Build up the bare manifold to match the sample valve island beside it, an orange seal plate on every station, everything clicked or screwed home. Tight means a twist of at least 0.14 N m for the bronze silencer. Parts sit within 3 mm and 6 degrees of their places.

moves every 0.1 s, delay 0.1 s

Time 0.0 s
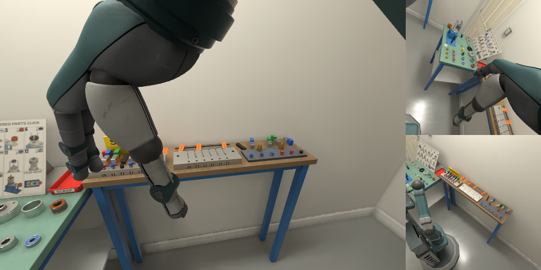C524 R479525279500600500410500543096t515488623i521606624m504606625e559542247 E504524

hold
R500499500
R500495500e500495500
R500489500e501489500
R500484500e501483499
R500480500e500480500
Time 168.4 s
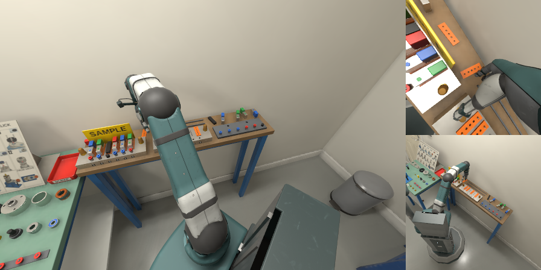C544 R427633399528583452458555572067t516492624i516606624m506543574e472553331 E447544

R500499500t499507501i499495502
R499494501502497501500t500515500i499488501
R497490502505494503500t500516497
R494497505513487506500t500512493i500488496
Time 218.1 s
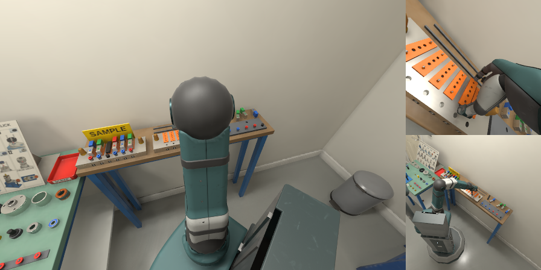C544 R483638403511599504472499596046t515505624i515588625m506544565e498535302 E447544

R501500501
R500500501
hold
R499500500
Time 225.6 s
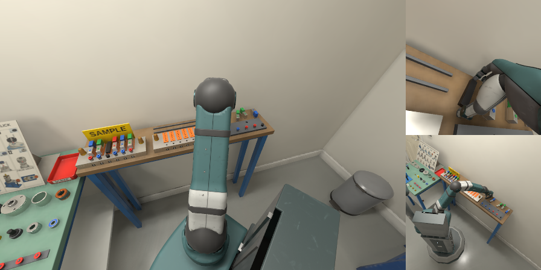C544 R513646436502600500508500600053t514500624i515593625m506544570e506548331 E447544

R500500500m500500503
Rm500500502
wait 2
R500499500500499499500
R500499499t500505500i500495500
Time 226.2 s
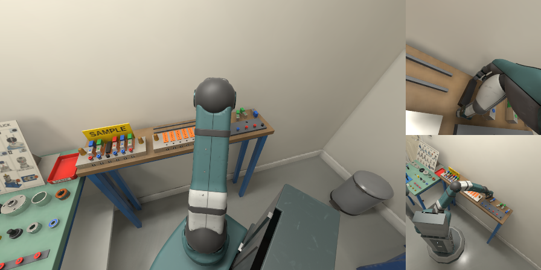C544 R513646436502600500508500600053t515500624i515594625m506543574e506548331 E447544

hold
hold
Rt500505500i500495500
Ri500495500
Rt501500500i501500500
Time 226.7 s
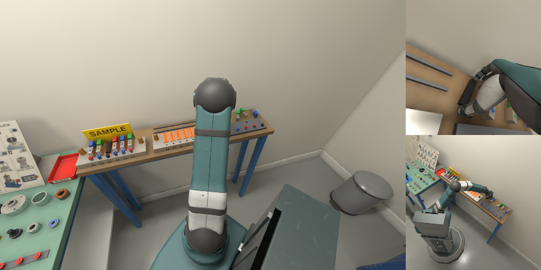C544 R513646436503600500507500600045t515505624i515588625m506543574e506548331 E447544

Rt501505500i501496500m500500499
Rt501510500i501490500m500500497
Rt500514500i500486500
Rm500500497
Rt500515499i500486499m500500497
Rm500500497
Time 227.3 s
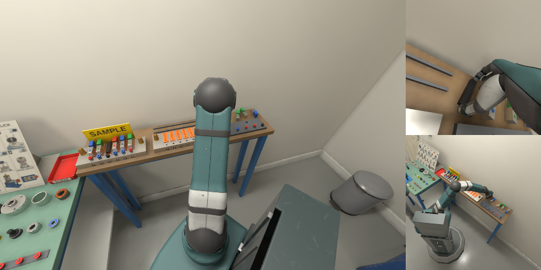C544 R513646436503600500507500600043t515507624i515587625m506544571e506548331 E447544

Rm500500497
R499497500m500500497
R499487500
R497474498500499500500m500500497
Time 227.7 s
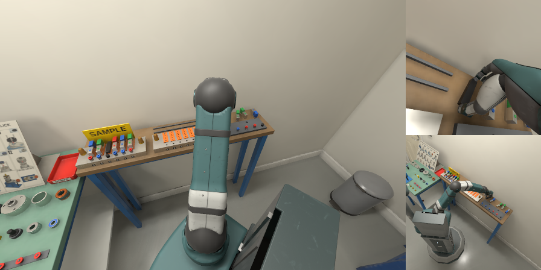C544 R513645436503600500507500600043t515507624i515587625m506544567e505548331 E447544

R489465491500498500500
R479463482500496500500
R466474472500494500500m500501498
R457487465500492500500
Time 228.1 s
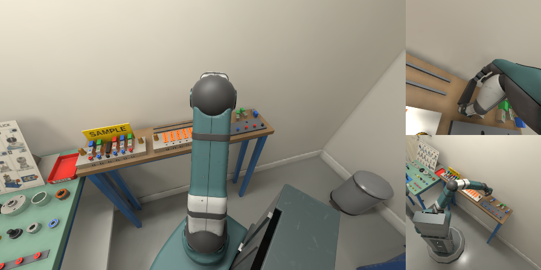C544 R509633432503600500504499600043t515507624i514587625m506544564e503543323 E447544

R451497461499491501500
R448500459499490501500
R447500458499489501500
R447500458499488501500
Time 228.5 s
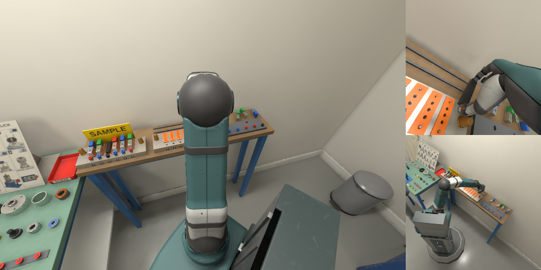C544 R490629417503600501491499600044t515507624i514587625m506545563e499537309 E447544

R452501463499489501500
R459502469499490501500
R471507479499493501500
R482512488
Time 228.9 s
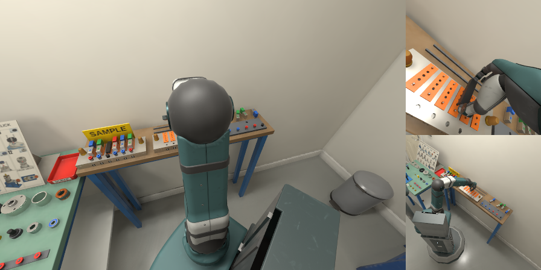C544 R472629402502600501476499597044t515507624i514587625m506545563e497534298 E447544

R491512495
R496507498500499500500
hold
hold
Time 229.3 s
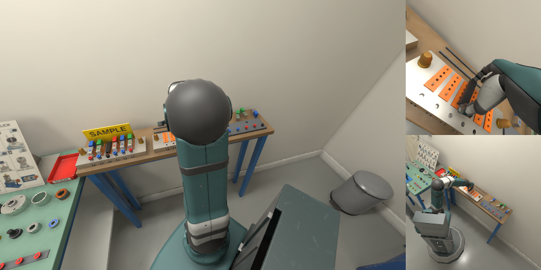C544 R468633398502600501473500596044t515507624i514587625m506545563e496534298 E447544

R499501500
hold
Rt499514500i502486500
R500502500499500500500
